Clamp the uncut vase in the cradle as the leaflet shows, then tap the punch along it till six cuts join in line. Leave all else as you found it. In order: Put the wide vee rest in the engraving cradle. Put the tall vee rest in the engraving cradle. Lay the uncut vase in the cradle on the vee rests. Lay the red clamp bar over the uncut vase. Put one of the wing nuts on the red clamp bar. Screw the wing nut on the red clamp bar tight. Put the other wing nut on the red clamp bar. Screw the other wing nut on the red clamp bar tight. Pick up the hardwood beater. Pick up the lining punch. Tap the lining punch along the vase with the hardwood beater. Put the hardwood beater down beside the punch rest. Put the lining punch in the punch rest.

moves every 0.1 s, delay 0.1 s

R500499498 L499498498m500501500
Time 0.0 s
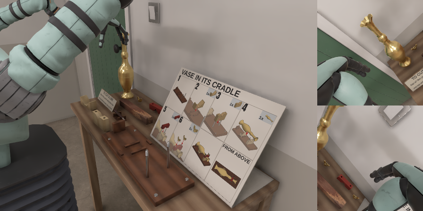C526 R461542467503600503577496564081t513490603i518589604m503589605e476496390 L395546530496600502425498434081t513510603i518411604m503410605e312533514

L500502498t500494501i500506501m500506500
L501509498t500489501i500511501m500512500
L502519496500499500500t500488501i500512501m500512500
L504530494t500493500i500505500m500502500
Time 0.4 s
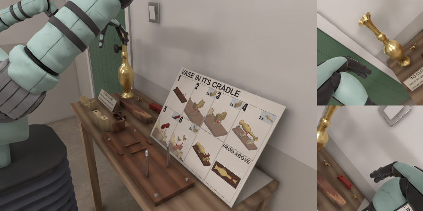C526 R461542467503600503577496564081t513490603i518589604m503589605e476496390 L395550530496600502425498434072t513503605i518419606m503418605e312534514

L505541494500499500500t500490501i500505501m500502500
L505550493500498500500t500498500i500501500m500503500
L505552492t500498500i500503500m500505500e498524503
Re500501502 L505551492501498500500m500504500e501526504
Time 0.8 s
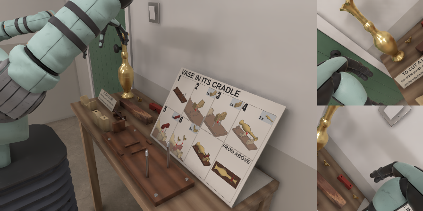C526 R461542467503600503577496564081t513490603i518589604m503589605e476496390 L398570528496600501426498432059t513495605i518425606m504423605e311541515

L505550493t500496500
L504551494500498499500t501482499i500509500m500506500
L503548494t500497500i500501500m500502500
L503543494500499500500t500504500m499500500e504541498
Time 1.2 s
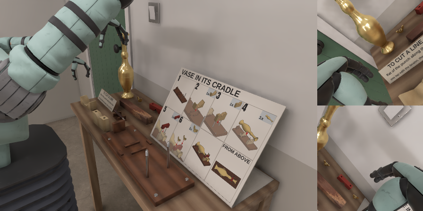C526 R461542467503600503577496564081t513490603i518589604m503589605e476496390 L400593525496600501428498430046t513487605i518430606m504428605e311554516

L503532495t499510500m500498500
L502520496501499500500
R500498498 L500509497
hold
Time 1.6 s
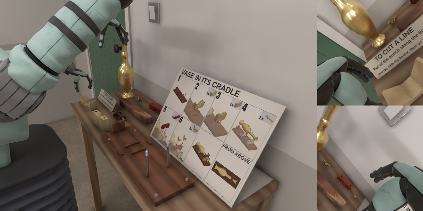C526 R461542467503600503577496564081t513490603i518589604m503589605e476496390 L401607524496600502429499429055t513494605i518427606m503427605e313567515

L499499499
hold
L500498499
hold
L500499498
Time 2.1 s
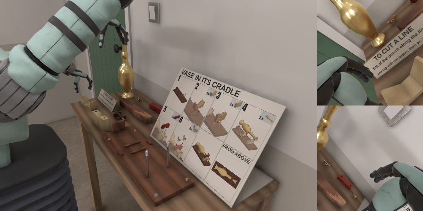C526 R461542467503600503577496564081t513490603i518589604m503589605e476496390 L401607524496600502429499429056t513495605i518427606m504427605e313568515

L500503497
L500509496
L500516495
L500521494500501500500
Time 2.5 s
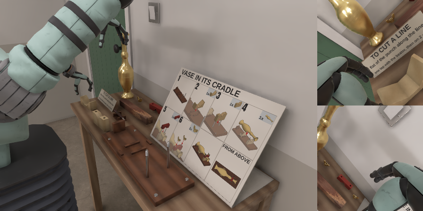C526 R461542467503600503577496564081t513490603i518589604m503589605e476496390 L401610523496600502429499429056t513495605i518427606m504427605e313570515

L500521495
L500518496
L500512497
L500507498
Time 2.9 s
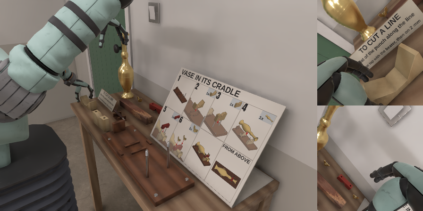C526 R461542467503600503577496564081t513490603i518589604m503589605e476496390 L401620521496600502429498430056t513495605i518427606m504427605e313577512

hold
L500499499
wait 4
L500497498
L500496498
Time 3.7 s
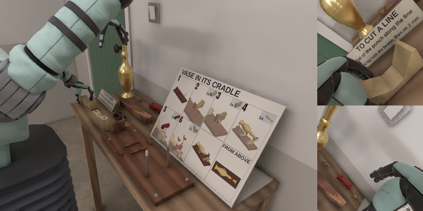C526 R461542467503600503577496564081t513490603i518589604m503589605e476496390 L401621521496600502429499430056t513495605i518427606m504427605e313579511

hold
hold
hold
Lt500496500i500503500m500505500
hold
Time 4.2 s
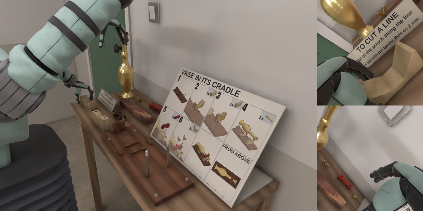C526 R461542467503600503577496564081t513490603i518589604m503589605e476496390 L402621521496600502429499430056t513495605i518427606m504427605e313578512

Lt500496500i500503500m500505500
Lt500496500i500504500m500505500
Lt500496500i500504500m500505500
Lt500496500i500504500m500505500
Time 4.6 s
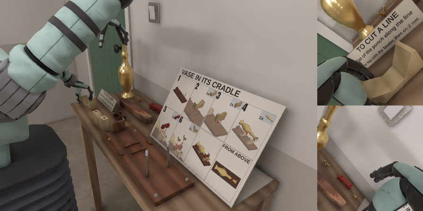C526 R461542467503600503577496564081t513490603i518589604m503589605e476496390 L402621521496600502429499430046t513490605i518431606m504433605e313578512

Lt500496500i500505500m500505500
Lt500496500i500505500m500505500
Lt500496500i500506500m500505500
Lt500495500i500506500m500505500
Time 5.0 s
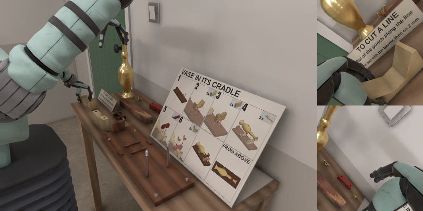C526 R461542467503600503577496564081t513490603i518589604m503589605e476496390 L402621521496600502429499430036t513486605i518437606m504439605e313578512

Lt500500499i500507500m500500499
Lt500496499i500504499m500502499
Lt501484497i500510497m500505498
Lt502472493i499515495m500509498
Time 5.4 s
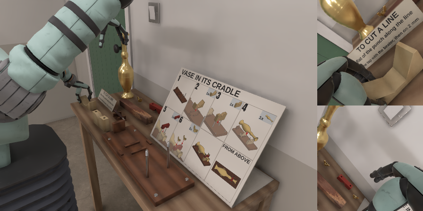C526 R461542467503600503577496564081t513490603i518589604m503589605e476496390 L402621521496600502429499430033t513486604i518441606m504440605e313578512

L499496498t503468490i499518494m500510497
L499490498i499519494m500511497
L501484497500501500500
L504478494499502500500i500520493
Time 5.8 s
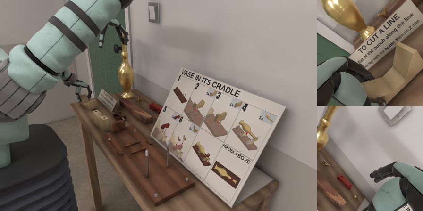C526 R461542467503600503577496564081t513490603i518589604m503589605e476496390 L401618521496600502428499430030t513484604i517441605m503441605e313577512

L510473488499506500500m501511496
L518472480500510500500
L525475471500514500500
L531480462500519500500
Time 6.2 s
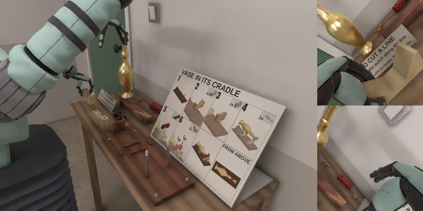C526 R461542467503600503577496564081t513490603i518589604m503589605e476496390 L407608515496600502421498439030t513484605i518441605m504441605e317572516

L535484456500521500500e542516511
L536487454499522499500e548519507
L536490453499523499500e550517504
L536494454500522500500e552516500
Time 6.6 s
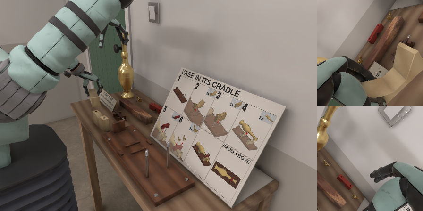C526 R461542467503600503577496564081t513490603i518589604m503589605e476496390 L422602498497600503406498467030t513484605i518441605m504441605e335578521

L536496455500522500500e553516496
L536498455499523499500
L537499455499523499500
L537499454499522500500
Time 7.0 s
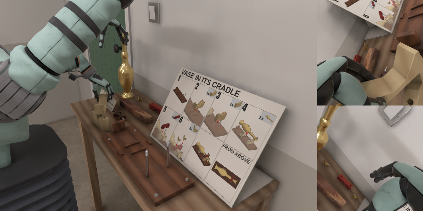C526 R461542467503600503577496564081t513490603i518589604m503589605e476496390 L438601480498600504400498501030t513484605i518441605m504441605e358584520

L536498454499522500500
L536498454500522499500e548507477
L536498455500522499500e546506473
L537498456499522499500e544502471
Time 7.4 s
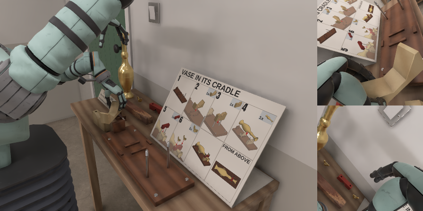C526 R461542467503600503577496564081t513490603i518589604m503589605e476496390 L455601461499600505406497535030t513484605i518441605m504441605e381586512

L536500456499522499500e542500468
L535503456499522499500e540500465
L534507457499522499500
L532511461499520499500
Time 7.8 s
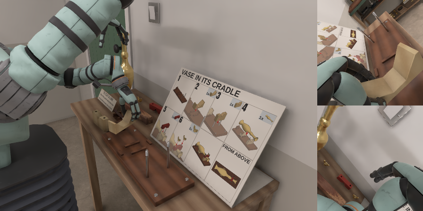C526 R461542466503600503577496564081t513490603i518589604m503589605e476496390 L472602443500600504423497564030t513484605i518441605m504441605e401585498

L527513467500517499500
L521513473500513498500
L514511482499508498500
L506509492499503499500
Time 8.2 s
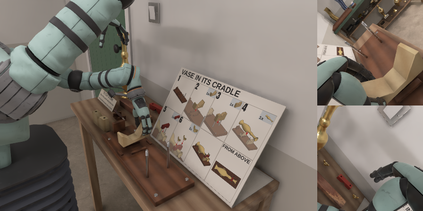C526 R462542466503600503577496564081t513490603i518589604m503589605e476496390 L484608430502600504441498581030t513484605i518441605m504441605e413583483

L501505497
hold
hold
hold
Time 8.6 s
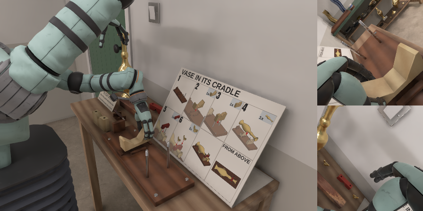C526 R462542466503600503577496564081t513490603i518589604m503589605e476496390 L485610429502600503442498582030t513484605i518441605m504441605e414584480

L499499500
hold
L499499501
L498499501
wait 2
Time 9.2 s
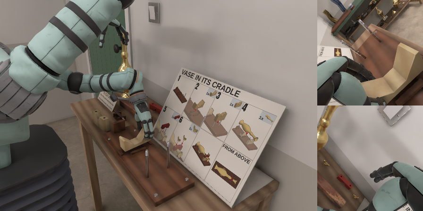C526 R462542466503600503577496564081t513490603i518589604m503589605e476496390 L485611430502600503442499581030t513484605i518441605m504441605e414584480

hold
L499502500491502502500
L499505500483503503500
L498506501486502501500
L498506502493501500500
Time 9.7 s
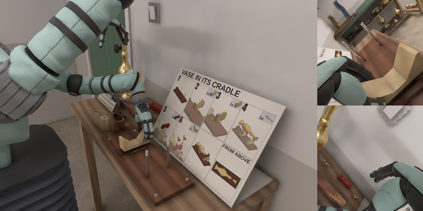C526 R462542466503600503577496564081t513490603i518589604m503589605e476496390 L485613429500600490444508582030t513484605i518441605m504441605e412587479

L499503502497500500500
L500500501
L500499503
L501499504501500500500
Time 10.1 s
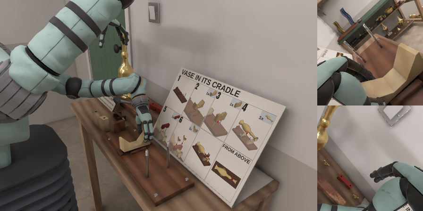C526 R461542466503600503577496564081t513490603i518589604m503589605e476496390 L485615430500599484444513582030t513484605i518441605m504441605e411590479

L501500501504500500500i499519494m500512496
L500501498508500501500
L500502496510500502500
L500503495510500502500
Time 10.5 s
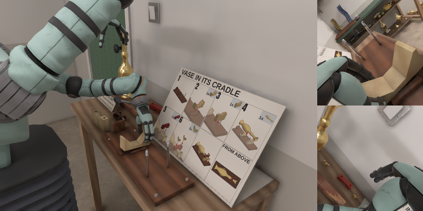C526 R461542466503600503577496564081t513490603i518589604m503589605e476496390 L485615431499599489445508583030t514484605i517441605m504441605e412588479

L499502496509500501500
L499501497506500500500
hold
hold
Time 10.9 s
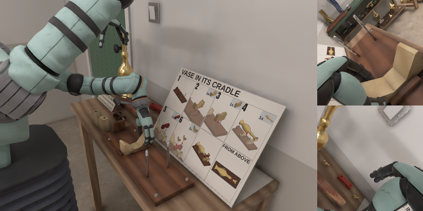C526 R461542466503600503577496564081t513490603i518589604m503589605e476496390 L485616429497600502445497583030t513484605i517442605m504442605e414585477

Lt501477494i500514496m500509497
Lt500492499i500505499m500503499
Lt500501500i500499500m500499500
L499500499t500501500
L499500499t500501500i500498500m500498500
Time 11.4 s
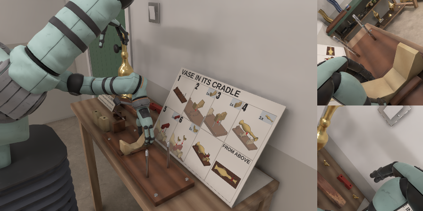C526 R461542466503600503577496564081t513490603i518589604m503589605e476496390 L486616429497600502445497583032t513486605i517441605m503441605e415585477

Lt500501500i500497500m500497500
Lt500504500i500494500m500494500
Lt500509499i500489500m500489500
Lt500507499i500490500m500489500
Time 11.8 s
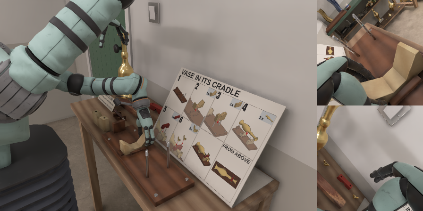C526 R462542466503600503577496564081t513490603i518589604m503589605e476496390 L486616429497600502445497583038t513488605i517438605m503438605e415585477

Lt500504500i501493500
hold
Lm500499500
L499498500
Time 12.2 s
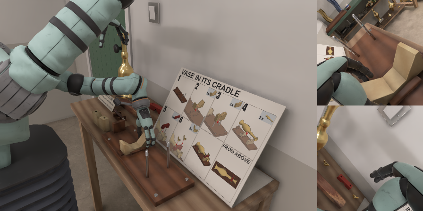C526 R462542466503600503577496564081t513490603i518589604m503589605e476496390 L486616429497600502445497583055t513495604i518428605m503427605e415585477

L499494500
L499488499
L499476499
L499467500
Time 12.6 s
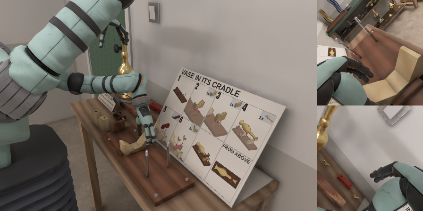C526 R462542466503600503577496564081t513490603i518589604m503589605e476496390 L486613429497600502445497583055t513495605i518428605m503427605e415584477

L499469500
L499476500
L499487500
L499495500
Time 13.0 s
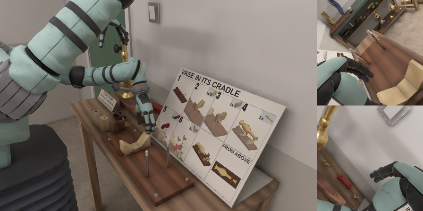C526 R462542466503600503577496564081t513490603i518589604m503589605e476496390 L486601429497600502445497583055t513495605i518428605m503427605e417578479

hold
hold
L492497498
L484494496
L473491494
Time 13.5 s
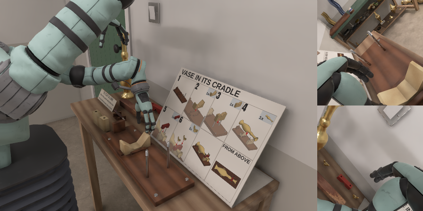C526 R462542466503600503577496564081t513490603i518589604m503589605e476496390 L485601429497600502445497583055t513495605i518428605m503427605e417577480

L462488492e488507516
L453485489500500500500e487498524
L448483488e488490528
L446482492
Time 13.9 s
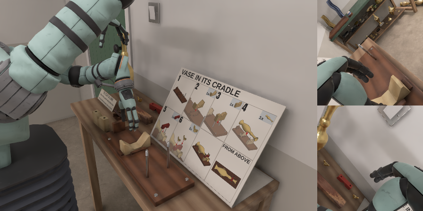C526 R462542466503600503577496564081t513490603i518589604m503589605e476496390 L469596425498600503444497583055t513495605i518428605m503427605e412579489

L449479498500500501500
L453476508
L456473518500501501500
L459470527500501500500e475480532
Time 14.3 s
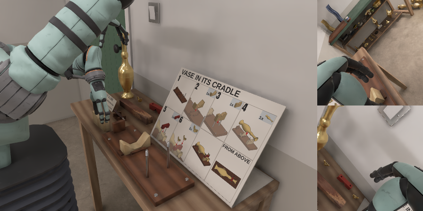C526 R461542466503600503577496564081t513490603i518589604m503589605e476496390 L447587425499600503444497583055t513495605i518428605m503427605e406573500

L460468533e469479533
L461469534e465477532
L463470534501500500500e461477530
L468470535e458478526
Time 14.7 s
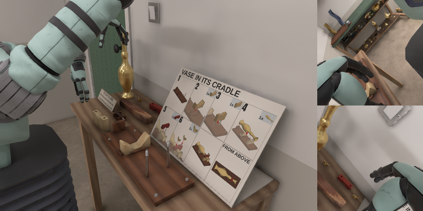C526 R461542467503600503577496564081t513490603i518589604m503589605e476496390 L430574439501600502444498583055t513495605i518428605m503427605e393563515

L475470536e457480522
L486472540500501501500e460485516
L498475543e466490511
L510479546501500500500e477493506
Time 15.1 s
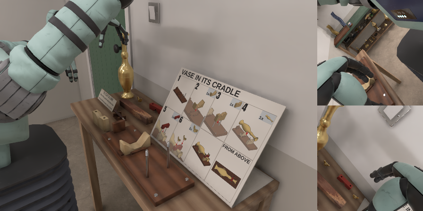C526 R461542467503600503577496564081t513490603i518589604m503589605e476496390 L419562455502600503444499583055t513495605i518428605m503427605e374555525

L518483548
L520485545
L518486539
L512489528
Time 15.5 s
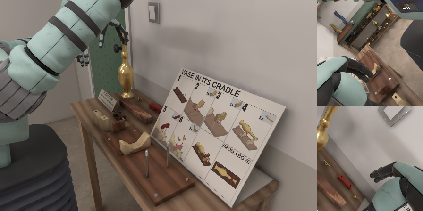C526 R461542467503600503577496564081t513490603i518589604m503589605e476496390 L425555476502600503444498583055t513495605i518428605m503427605e366552527

L507492517501500499500
L504495508
hold
L500498498500500500500
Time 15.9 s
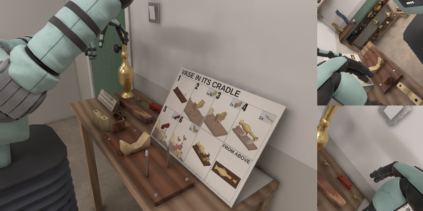C526 R461542467503600503577496564081t513490603i518589604m503589605e476496390 L429552485502600503444498583055t513495605i518428605m503427605e366550527

hold
B500501500
B500507498
B499519495
B499532492
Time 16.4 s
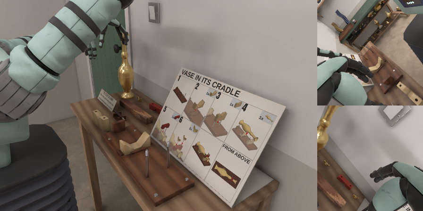C526 R461542467503600503577496563081t513490603i518589604m503589605e475496391 L429552485502600504445498583055t513495605i518428605m503427605e366550528

B499543489
B499552487
B498558485
B498560485
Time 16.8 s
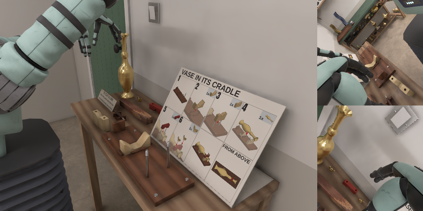C526 R451542478503600503579496561081t513490603i518589604m503589605e463496402 L420552498502600503447498585055t513495605i518428605m503427605e358551542

B499559485
B499555486
R501499498 B498547488
B499538491
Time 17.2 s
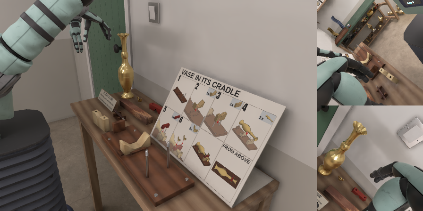C526 R438542495503600502582496557081t513490603i518589604m503589605e447496417 L408552516503600503451499587055t513495605i518428605m503427605e349550562

B499526494
B499513497
hold
hold
